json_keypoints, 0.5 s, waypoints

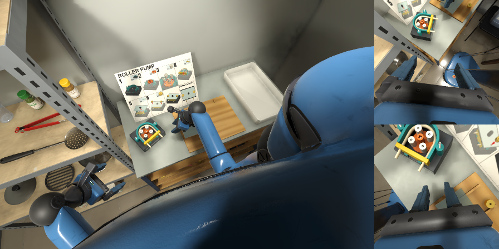R 481 -172 100, 29 39 -87, 83 -56 3, 38. L 336 155 255, 32 -48 -82, -92 -36 -15, 94. Camera 87 -31 912, 41 -22 -88, -48 -88 0
{"right": {"points": [446.3, -218.8, 205.3, 456.9, -155.8, 99.6, 505.3, -188.4, 101.2]}, "left": {"points": [297.4, 212.1, 353.4, 283.1, 134.5, 246.5, 388.3, 175.1, 263.8]}}

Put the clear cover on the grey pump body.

{"right": {"points": [388.5, -292.5, 177.9, 458.7, -232.2, 94.9, 483.6, -292.5, 97.8]}, "left": {"points": [297.2, 211.9, 353.6, 283.0, 134.4, 246.6, 388.1, 175.0, 263.9]}}
